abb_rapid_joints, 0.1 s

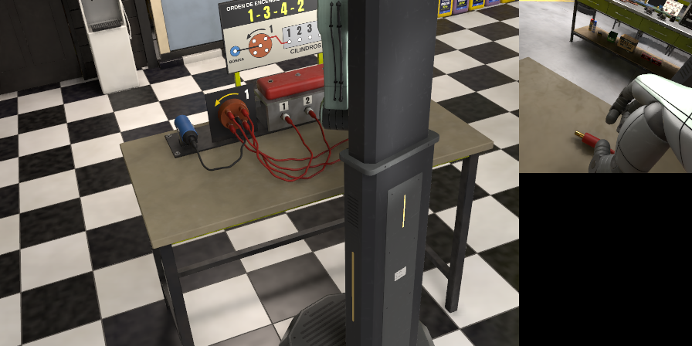R joints 52 -5 99 -38 -108 133, 160 -341 61, -3 -28 -96, -99 12 0, 16, tips 22 32 129, 23 81 130, 8 53 89, -14 48 79. Torso joints 845. Base. Camera -1036 964 1074, 71 -43 -55, -57 -82 -9
MoveAbsJ [52.0,-5.1,99.0,-38.2,-108.2,132.8], vmax, fine, tool0;
g_MoveTo 15.9;
Set_thumb [22.4,31.7,129.1];
Set_index [23.1,80.7,130.4];
Set_middle [7.9,52.7,89.2];
Set_ring [-13.6,48.0,79.3];
Set_torso [844.6];
Set_base [0.0,0.0,0.0];

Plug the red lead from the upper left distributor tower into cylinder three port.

MoveAbsJ [52.3,-4.9,95.3,-37.6,-105.5,135.3], vmax, fine, tool0;
g_MoveTo 16.2;
Set_index [22.9,80.8,130.0];
Set_middle [7.9,52.8,89.4];
Set_ring [-13.6,48.0,78.8];
